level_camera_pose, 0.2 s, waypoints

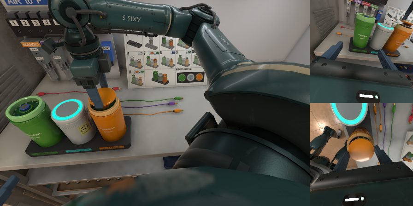R -153 271 303, 1 100 0, -9 0 100, 75. L -384 359 97, 1 18 98, 100 0 -1, 105. Base. Head -48 46. Camera 486, 0 72 70, 100 0 0
R462568326501600500491500600075 L404590274501518598600500499105 B500500500 E500500

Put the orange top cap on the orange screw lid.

R461574326500600500491500600066
